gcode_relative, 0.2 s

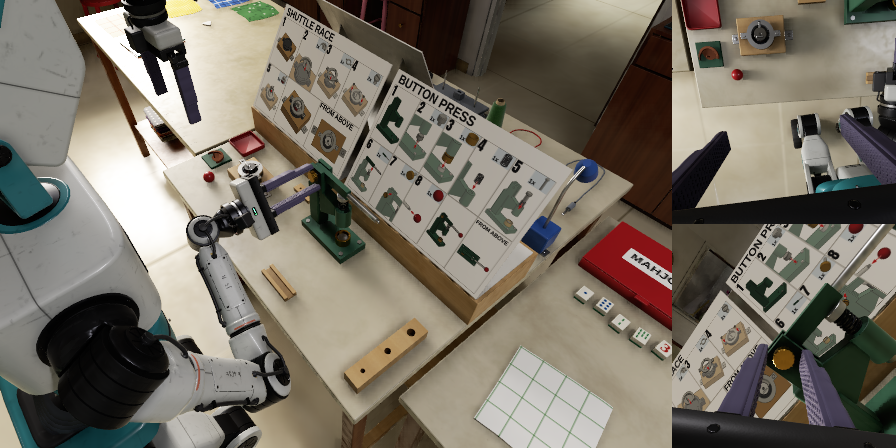R 533 -3 192, 100 -7 0, -3 -49 -87, 38. L 379 225 343, 0 0 -100, 0 -100 0, 128. Base. Camera 107 -556 833, 44 49 -75, 74 -67 0

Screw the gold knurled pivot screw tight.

T1 G91 G1 X-0.3 Y0.3 Z-0.1 A-13.4 B0.8 C0.0 S37.6
